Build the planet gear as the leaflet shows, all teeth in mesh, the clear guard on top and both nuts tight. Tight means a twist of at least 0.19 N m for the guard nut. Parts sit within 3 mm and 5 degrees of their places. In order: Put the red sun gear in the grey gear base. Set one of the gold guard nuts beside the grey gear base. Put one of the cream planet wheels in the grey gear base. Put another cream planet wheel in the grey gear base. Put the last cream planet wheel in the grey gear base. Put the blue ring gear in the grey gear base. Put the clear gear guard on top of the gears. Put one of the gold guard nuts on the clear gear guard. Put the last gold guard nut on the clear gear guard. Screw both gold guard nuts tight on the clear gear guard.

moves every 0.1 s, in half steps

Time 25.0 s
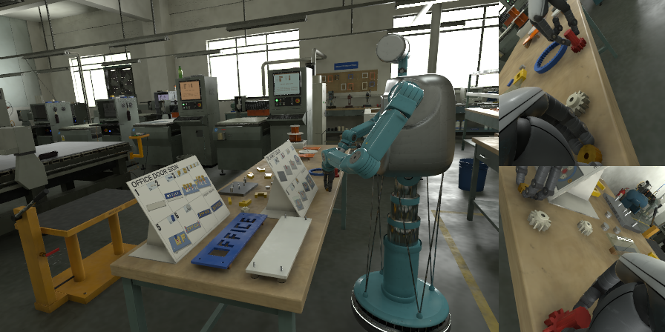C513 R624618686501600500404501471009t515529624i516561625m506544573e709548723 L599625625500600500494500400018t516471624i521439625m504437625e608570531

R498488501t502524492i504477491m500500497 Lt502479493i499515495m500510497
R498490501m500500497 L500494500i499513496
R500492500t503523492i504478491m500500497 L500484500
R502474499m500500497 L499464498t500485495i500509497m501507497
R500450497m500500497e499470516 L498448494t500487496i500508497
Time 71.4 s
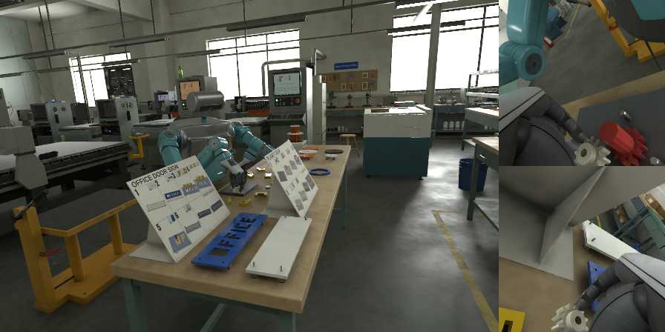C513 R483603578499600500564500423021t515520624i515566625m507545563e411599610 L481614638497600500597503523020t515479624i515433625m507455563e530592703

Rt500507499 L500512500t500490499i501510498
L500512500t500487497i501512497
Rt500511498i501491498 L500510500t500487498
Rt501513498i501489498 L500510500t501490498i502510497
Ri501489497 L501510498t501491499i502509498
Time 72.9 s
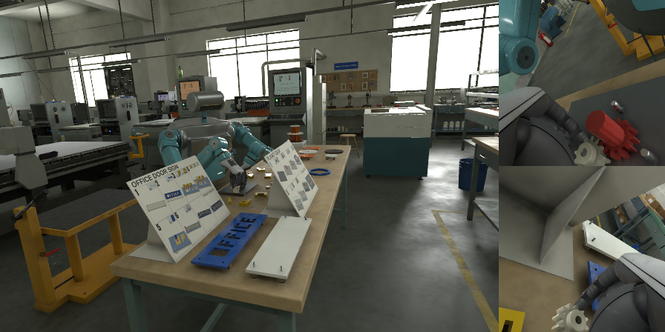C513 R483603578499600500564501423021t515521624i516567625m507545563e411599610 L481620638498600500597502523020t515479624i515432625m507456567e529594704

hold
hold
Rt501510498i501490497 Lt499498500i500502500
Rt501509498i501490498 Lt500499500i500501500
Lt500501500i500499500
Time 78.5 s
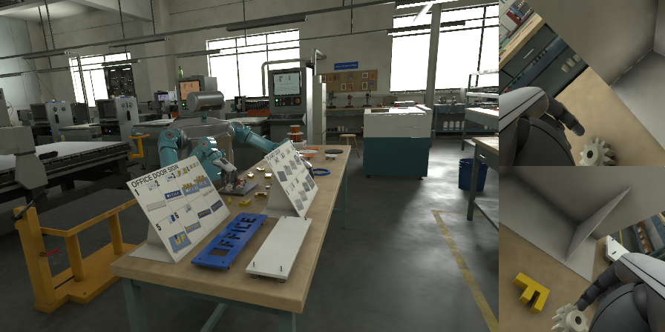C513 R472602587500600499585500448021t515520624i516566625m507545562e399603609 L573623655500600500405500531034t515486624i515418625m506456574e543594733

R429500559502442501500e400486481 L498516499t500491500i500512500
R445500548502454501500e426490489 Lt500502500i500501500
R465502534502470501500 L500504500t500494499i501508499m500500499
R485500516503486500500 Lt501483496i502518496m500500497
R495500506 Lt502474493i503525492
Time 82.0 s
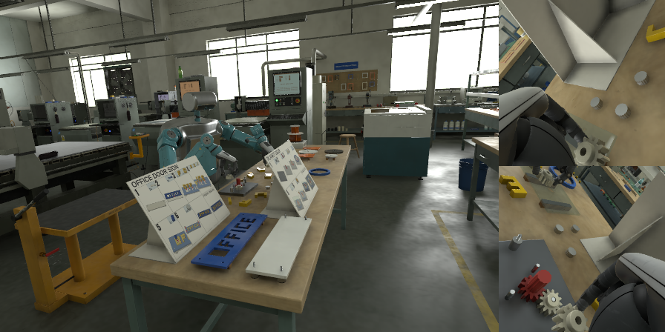C513 R471602633499600499600501507021t515520624i515566625m507545562e396602622 L526604689500600500432500573018t516477624i515431625m507455563e518591770

Lt501489498i502511498
hold
hold
hold
L500500500t501491498i501509498
hold
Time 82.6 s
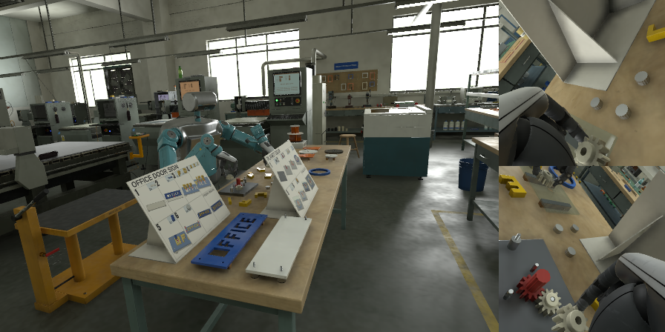C513 R472602632499600499600501507021t515520624i515566625m507545562e396602622 L527604688500600500432500573019t516477624i515431625m507455563e519591769

Lt501492498i501508498
hold
hold
R496500491500490500500 L481498484t501488498i501511497
R493502483500480500500 L458498464t501486497i501514496
R492506479502474499500 L436498443t501485497i502514496
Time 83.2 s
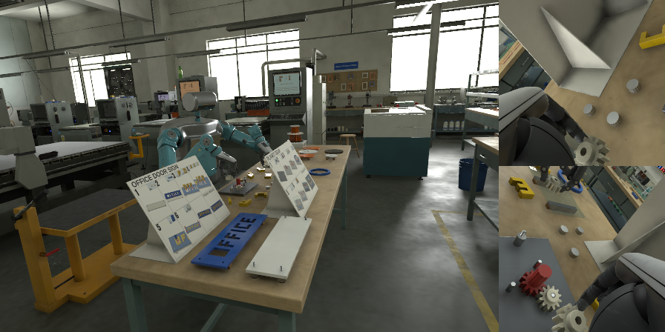C513 R471603630499600499599501517021t515520624i515566625m507545562e394601621 L521604683500600500432500573018t516477624i515432625m507455563e518591765

R493508480502476499500 L421498429
R496504488500486500500 L410498422t501486497i502513497e471484410
L407496417e480456413
L407496417500502500500e485432419
R500500500 L412498424t501487497i502512497e482426424
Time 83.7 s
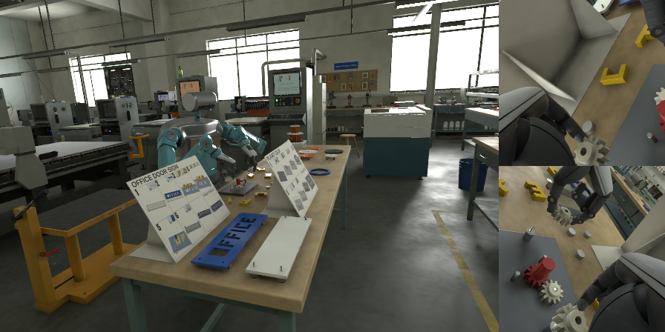C513 R470604628499600500597501525021t515520624i515566625m507545562e393600620 L500603663500600501432500574018t516477624i515432625m507455563e512583742

L432512441t501488497e476456443
L456530460i502511497e474496465
L477544479i501511497e483518487
L491546494
L500530500t501486497i501514496
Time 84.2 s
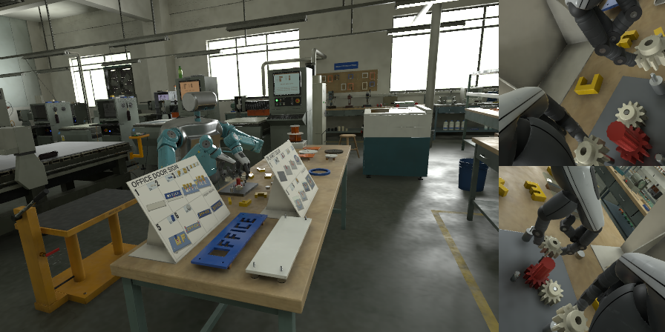C513 R470604628500600500597501525021t515520624i515566625m507545562e393600620 L489611653500600501433500574018t516477624i515431625m507455563e507580734

Lt501485497i502515496
hold
hold
Lt501486497i502514497
L499500498t501487497i502513497
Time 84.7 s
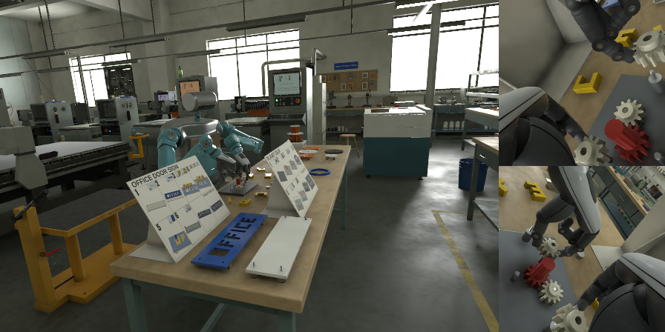C513 R470604628500600500597501525021t515520624i515566625m507545562e393600620 L489612653500600500433500574018t516476624i515432625m507455563e508581734

L498504497499502498500
L496506495t501488498i501512497
L496510498499502498500t501489498i501511497
L497510500t501490498
L500512500i501510498
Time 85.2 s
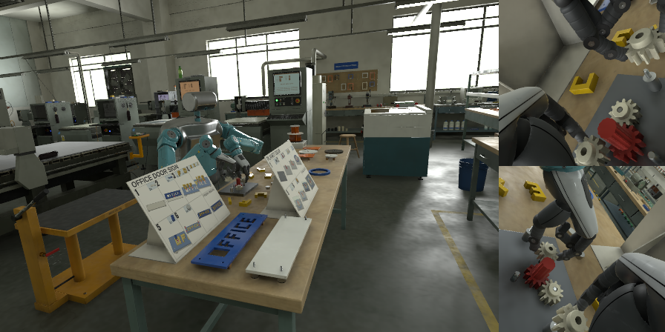C513 R470604628500600500597501525021t515520624i515566625m507545562e393600620 L488614653501600499434501575019t516477624i515432625m507455563e507582734

L502510499i501509498
L500510500
L500500500
hold
hold
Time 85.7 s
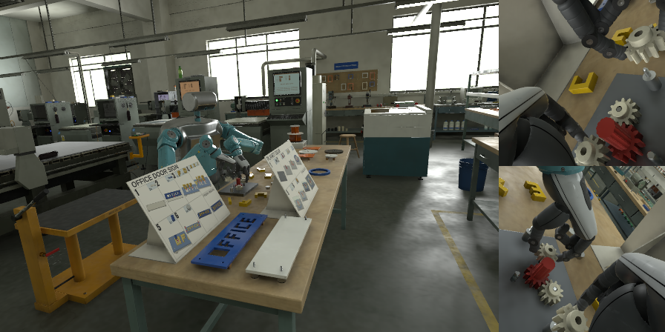C513 R470604628500600500597501525021t515520624i515566625m507545562e393600620 L489615653501600499434501575019t516477624i515431625m507455563e507583734

hold
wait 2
Li501511498
L500496500
L500494500
hold
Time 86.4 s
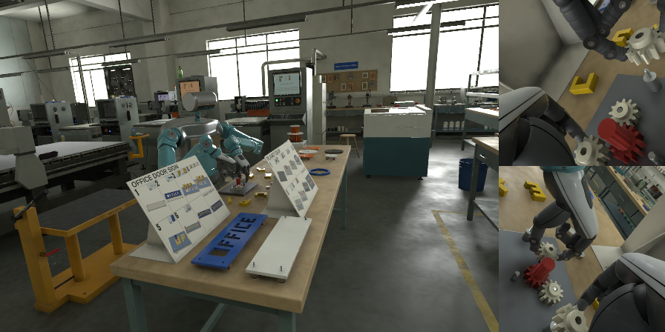C513 R470604628500600500597501525021t515520624i515566625m507545562e393600620 L488614653501600499434501575019t516477624i515431625m507455563e507582734

L500500497499502498500t500492499i501509498
L502504499t500493499i501507498
L500510500t500494499i501506498
L500512500t500494499i501505499
L500512500t500493499i501507499
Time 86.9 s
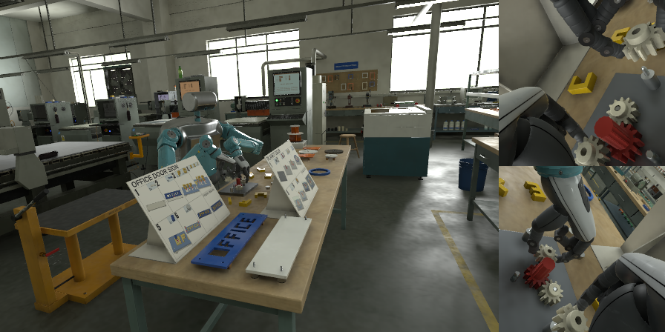C513 R470604628500600500597501525021t515520624i515566625m507545562e393600620 L489616652502600499434502575019t516477624i515431625m507455563e507583735

L500512500t500489498i502511498
L497512500t500488497
L497510500t500489498
L500510500t501491498i501509498
L500510500
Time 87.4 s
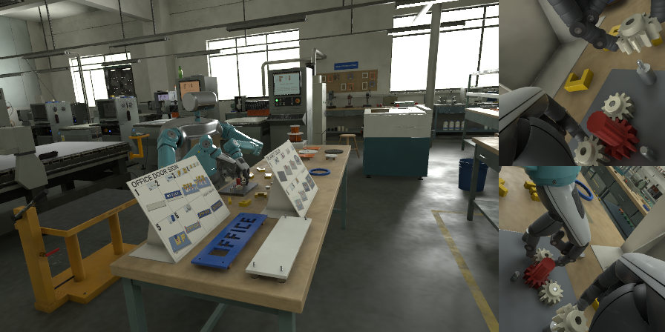C513 R470604628500600500597501525021t515520624i515566625m507545562e393600620 L489619652502600499434502575019t515477624i516431625m507455563e506585735

L500510500t501493499i500508498
hold
Li501508498
hold
hold
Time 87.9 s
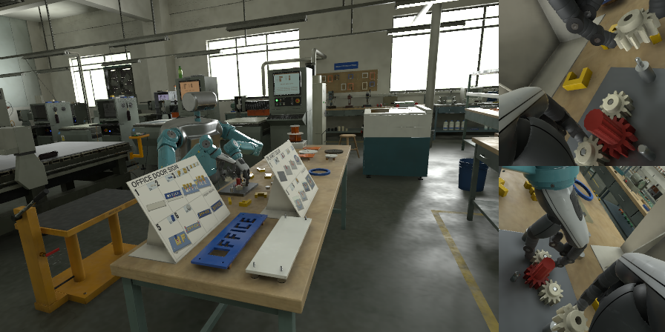C513 R470604628500600500597501525021t515520624i515566625m507545562e393600620 L489620652502600499434502575019t516477624i515431625m507455563e506585735

R500498500 Lt501494499i501506499
L500500500t500498500i500502500
L500498500t500501500i500499500
L500494500t500502500i500499500
L498480501t500502500i500498500
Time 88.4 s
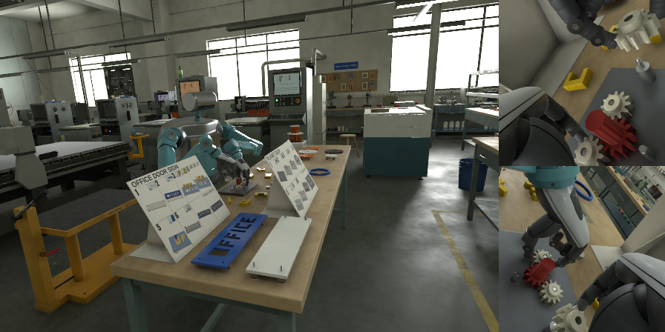C513 R470603628500600500597501525021t515520624i515566625m507545562e393600620 L489619652502600499434502575022t516479625i515429625m507455563e506585735

R500498503500498500500 L498466501t500502500i500498500
R500500517500490500500 L504454502t500506500i500494500m500501502
R502500536500480500500 L514448505t500511500i500488500m500501506
R504500559500466500500 L540454520500494500500t500515500i500485500m500502507
R508500578500454500500 L567466537500488500500t500516500i500483500m500501507e537480537
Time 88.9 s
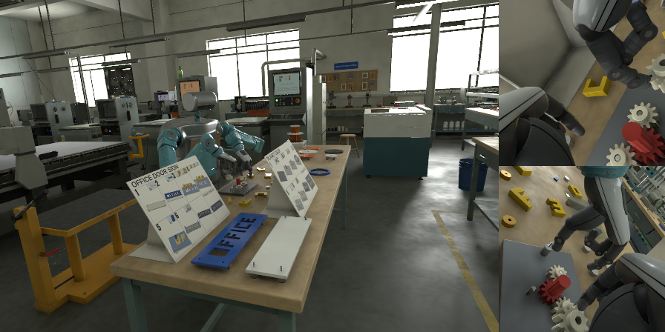C513 R470603635500600499592500539021t515520624i515566625m507545562e395601621 L492608654502600499433502574038t515490625i515416626m507457568e509580736

R509504583500450500500e528494501 L586486553500486500500t500517500i500483500m500500505e545490558
R507506574500454500500e523490498 L598502562501484502500t500517498i500485498e543500572
R505518551501468502500e514500505 L603510566501484502500i501490498m500499502e541506579
R504532529503484500500 L605512565500484500500e534506580
R502540513502494499500 L607512565500484500500i500496499e528504579
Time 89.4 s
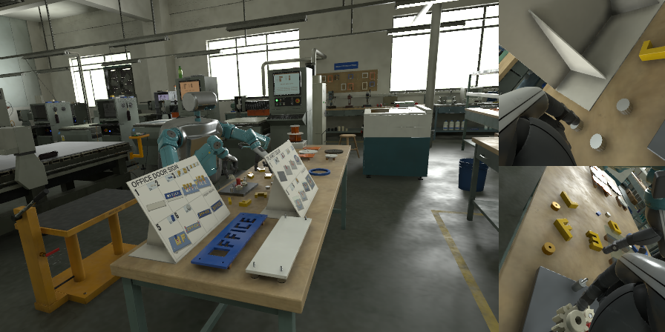C513 R472608652500600500574500567021t515520624i515566625m507545562e400601622 L520608673501600499422502563070t515512623i516396624m507456574e520580755

R500538503 L606512563500482500500e523500575
R500524500500500500500 L606510563500482500500e518496569
L605508562501484502500e515494564
L605504565501484502500e512492561
L604504567500482500500e510492557
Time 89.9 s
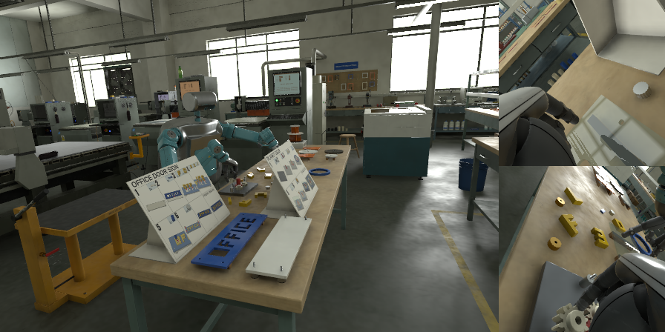C513 R472613652500600500574500568021t515520624i515566625m507545562e398603624 L545610688500600499414500552072t515512623i515395624m507456574e524579773

L606506566499482498500e505492551
L605510565500484500500
L605510565500484500500
L605514562502484499500
L604512560502484499500
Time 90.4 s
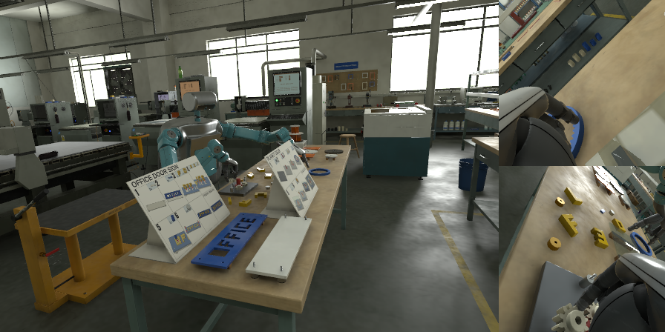C513 R472612652500600500574500568021t515520624i515566625m507545562e398603624 L576613708500600500407500537072t515512623i515395624m507456574e525577784

L599510557500484500500
L580508548500486500500
L558506535499490498500
L530502517
L511500505
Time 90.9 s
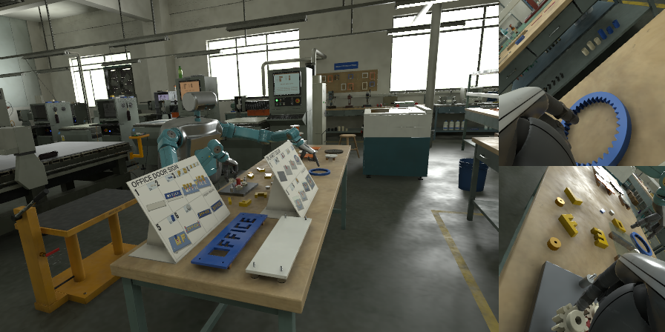C513 R472612652500600500574500568021t515520624i515566625m507545562e398603624 L591615718499600499404500528072t515512623i515395624m507456574e525576784

L502498499502500499500
hold
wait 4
L499500498
hold
hold
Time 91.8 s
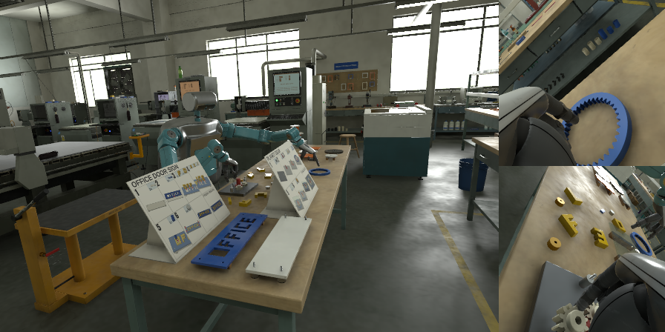C513 R472612652500600500574500568021t515520624i516566625m507545562e398603624 L591614718500600500404500528072t515512623i515395624m507456574e525576783

hold
Rt501510498
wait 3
Rt501512498i501488497
hold
hold
Rt502511498i502489497
Rt502510498i502490497
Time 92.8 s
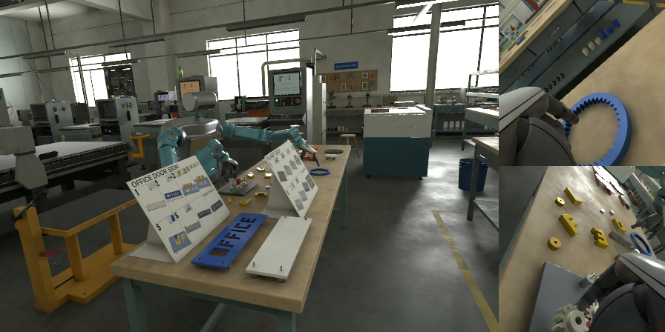C513 R472612652500600500574500568021t515520624i515566625m507545562e398603624 L591614718500600500404500528072t515512623i515395624m507456574e525576783

Rt501509499
Rt500510499
Rt500514498i501488497
Rt500516497
Rt501513498i502488497
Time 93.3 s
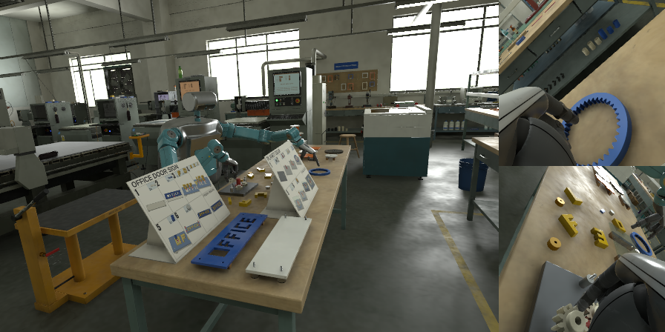C513 R472612652500600500574500568020t516520624i515566625m507545562e398603624 L591614718500600500404500528072t515512623i515395624m507456574e525576783

Rt500510498i502489497
Rt500508499i501491498
Rt500507499i501492498
Rt500507499
Rt500507499i501493499
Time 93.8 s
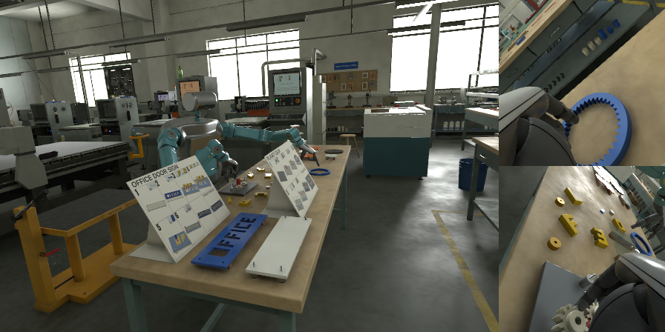C513 R472612652500600500574500568021t515520625i515566625m507545562e398603624 L591614718500600500404500528072t515512623i515395624m507456574e525576783

Rt500506499
Ri501494498
Rt500504499i501495498m500500501
Ri501496499m500500502
Rt500508499i501494499m500500503
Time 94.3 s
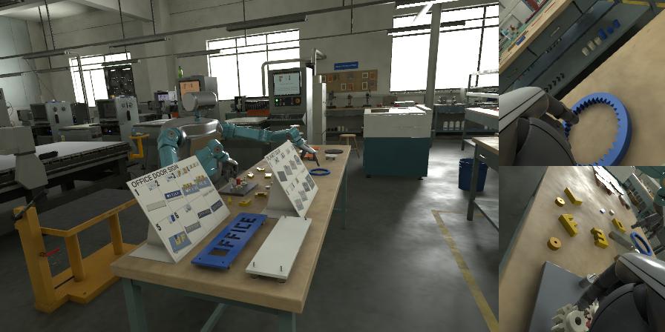C513 R472612652500600500574500568022t515519624i515566625m507545564e398603624 L591614718500600500404500528072t515512623i515395624m507456574e525576783

Rt500513498i501490498m500500501
Rt501518497i502485496
Rt501516497m500500499
Rt501512498i502487497m500500499
Rt501509498i502489497m500500499
Rt500507499i501491498
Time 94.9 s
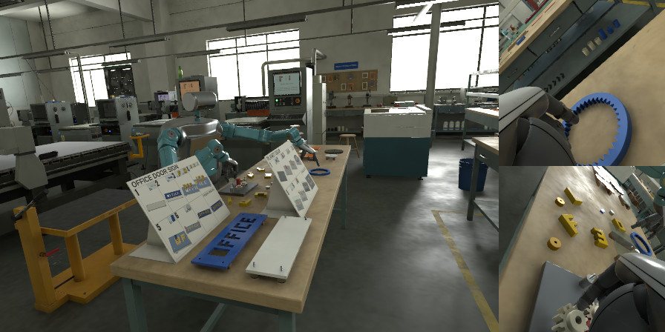C513 R472612652500600500574500568020t515520624i516566625m507545564e398603624 L591614718500600500404500528072t515512623i515395624m507456574e525576783

Rt501505499i501493498
R503500500
R507502500500502500500i501494499
R504506499t500510498i500493498
R502508499t501511498i501492498
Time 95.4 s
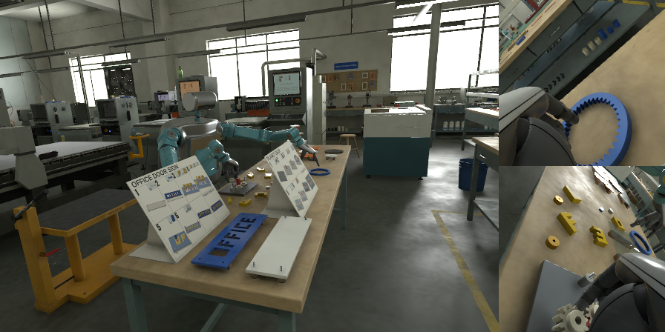C513 R473613652500600500574500567021t515520624i515566625m507545563e399603624 L591614718500600500404500528072t515512623i515395624m507456574e525576783

R500510500t500508499i501493498
R500510500t500507499
R500510500t500508499i501492498
R500512500t500510498i501491498
R500500500t501513498i502488497
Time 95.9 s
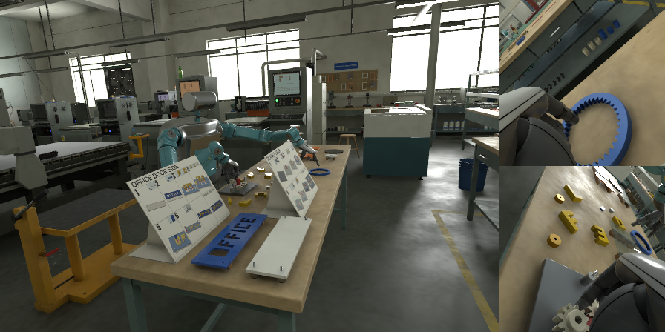C513 R473615652500600500574500567021t515520624i515566625m507545563e398604624 L591614718500600500404500528072t515512623i515395624m507456574e525576783

R500498500500500500500
hold
Ri501488497
hold
hold
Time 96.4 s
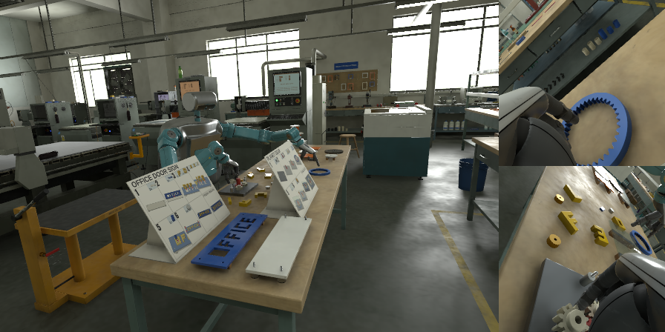C513 R473614652500600500574500567020t515520624i515566625m507545563e398604624 L591614718500600500404500528072t515512623i515395624m507456574e525576783

Rt500510498i501489497m500500499
Ri501490497
Rt500509499i501491498
Rt501509499
hold
Rt501508498i502492498
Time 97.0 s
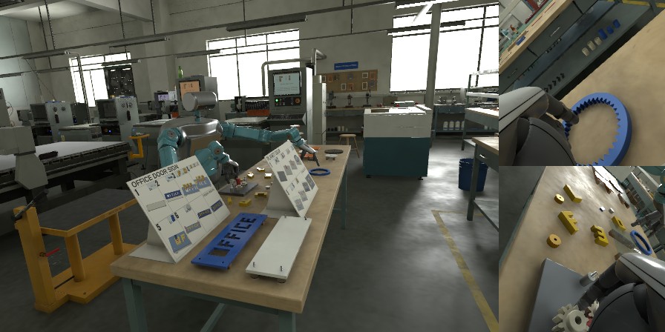C513 R473614652500600500574500567021t515520624i515566625m507545562e398604624 L591614718500600500404500528072t515512623i515395624m507456574e525576783

Rt500507499
Ri501493499
Rt500510498i500492498
Rt501511498i501491498
Rt500509499
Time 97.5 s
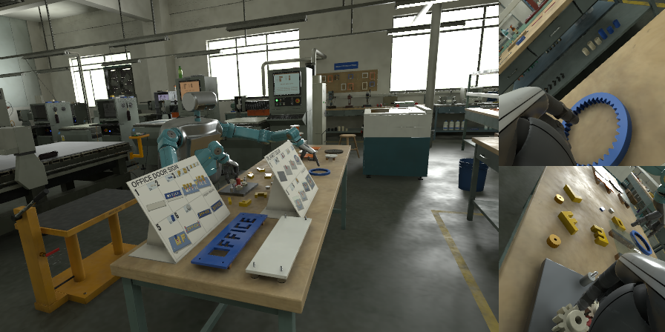C513 R473614652500600500574500567021t515520624i515566625m507545562e398604624 L591614718500600500404500528072t515512623i515395624m507456574e525576783

Rt500507499i501492498
hold
Rt501506499i501493498
Ri501494498
Ri501494499m500500501
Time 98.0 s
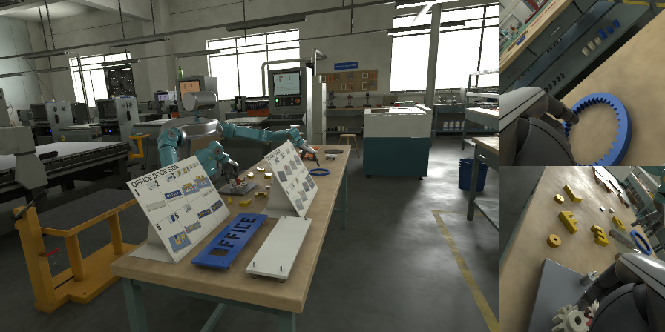C513 R473614652500600500574500567021t515519624i515566625m507545562e398604624 L591614718500600500404500528072t515512623i515395624m507456574e525576783

Rt500510498i501492498
Rt501513498i502489498
hold
Rt500510499i501490498m500500499
Rt500508499i501491498
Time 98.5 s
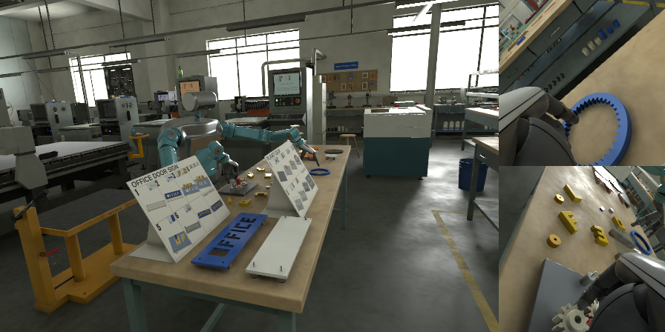C513 R473614652500600500574500567020t515520624i515566626m507545563e398604624 L591614718500600500404500528072t515512623i515395624m507456574e525576783

Rt500506499i500493498
Rt501504499i501495498m500500501
Rt500503500i500496499m500500502
Ri501496499m500500503
Rt500509499i501494499
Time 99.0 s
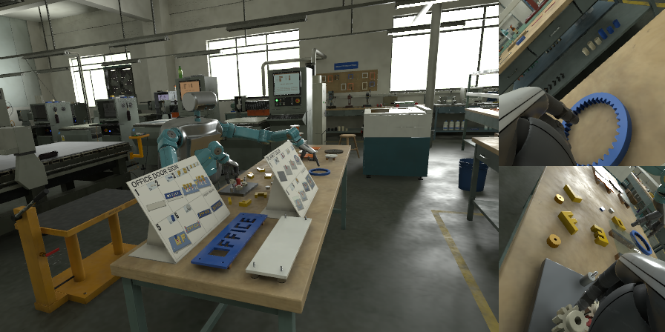C513 R473614652500600500574500567022t515519625i515566625m507544564e398604624 L591614718500600500404500528072t515512623i515395624m507456574e525576783

R499498498t501513498i502491498m500500501
R499494498t501511498m500500499
R502492499501500502500t501508498i501492498m500500498
R502496499504500505500t500506499i500493498
R502498496505498506500
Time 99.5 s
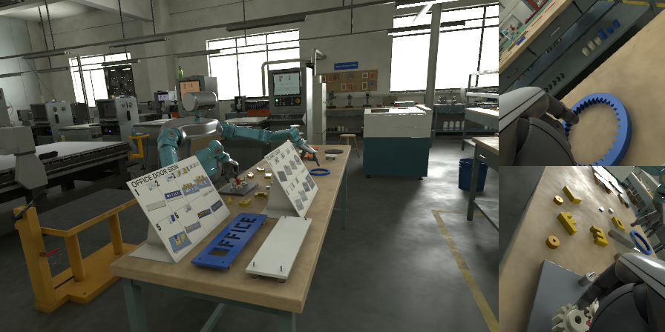C513 R473613651499600501574500567021t515520624i515566625m507545564e399603624 L591614718500600500404500528072t515512623i515395624m507456574e525576783

R502500496505498506500t501509499
R500504497504500505500t501510498i501492498
R500508497t501511498
R500510500t501509498m500501499
R500512500i501491498
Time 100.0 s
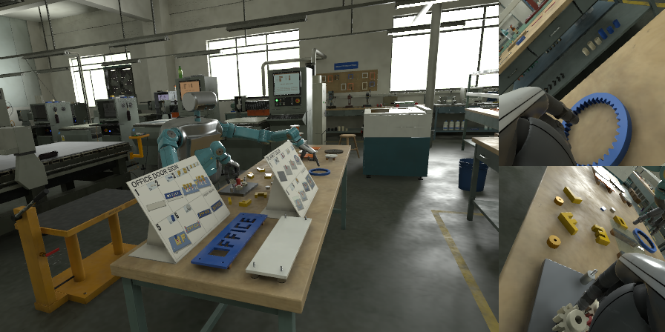C513 R473614651495600503574501567021t515520624i515567625m507545563e400603624 L591614718500600500404500528072t515512623i515395624m507456574e525576783

R500512500i502490498
R500500500t501513498i502488497
R500498500t501515498i502487497
hold
Rt501514497
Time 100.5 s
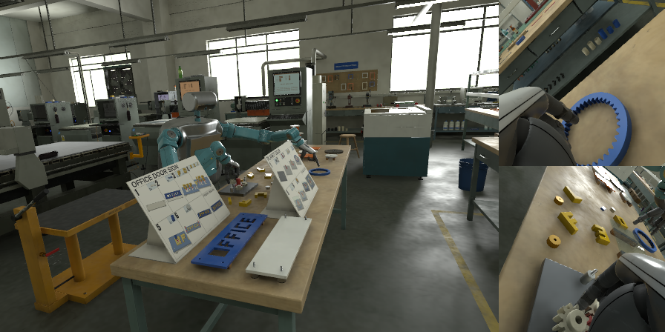C513 R473614651495600503574501567020t515521624i515566625m507545562e400603624 L591615718500600500404500528072t515512623i515395624m507456574e525576783

Rt500513497
hold
Rt500510498i502489497
Rt500509499i501490498
Rt500507499i501491498
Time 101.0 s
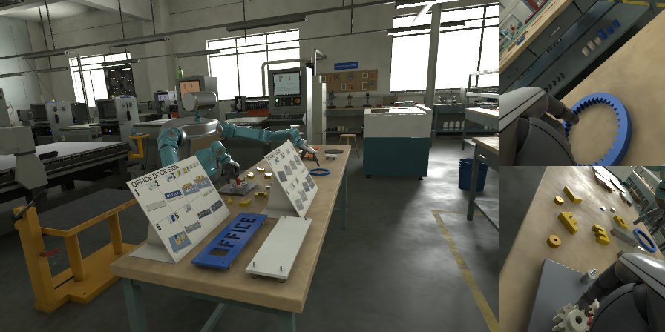C513 R473614651495600503574501567021t515520624i515566625m507545562e400603624 L591614718500600500404500528072t515512623i515395624m507456574e525576783

Ri501492498
Rt500506499i501494498
Rt501505500i501495499m500500501
Rm500499501
Rt501510498i501492498
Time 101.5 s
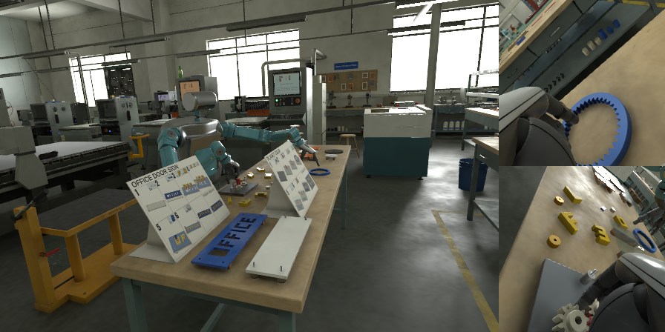C513 R473614651495600503574501567021t515520625i515567625m507545563e400603624 L591614718500600500404500528072t515512623i515395624m507456574e525576783

Rt500508498
Rt500505499i501494499
Rt500505499
Rt500510499i501491498
hold
